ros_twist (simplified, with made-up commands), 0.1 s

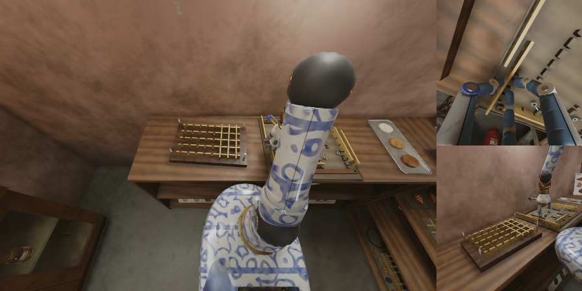R 432 -131 75, 0 0 -100, -2 -100 0, 20, tips 0 -19 147, 15 9 146, -16 9 147. Base. Head 0 57. Camera 10 151 728, 54 0 -84, 0 -100 0

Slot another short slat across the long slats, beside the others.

twist: {linear: {x: 0.004, y: 0.000, z: -0.046}, angular: {x: 0.00, y: 0.00, z: 0.04}}
gripper: {position: 0.020}
thumb: {thumb_x: 0.000, thumb_y: 0.000, thumb_z: 0.000}
index: {index_x: 0.000, index_y: 0.000, index_z: 0.000}
middle: {middle_x: 0.000, middle_y: 0.000, middle_z: 0.000}
cmd_vel: {linear: {x: 0.000, y: 0.000}, angular: {z: 0.00}}
head: {pan: 0.00, tilt: 0.00}
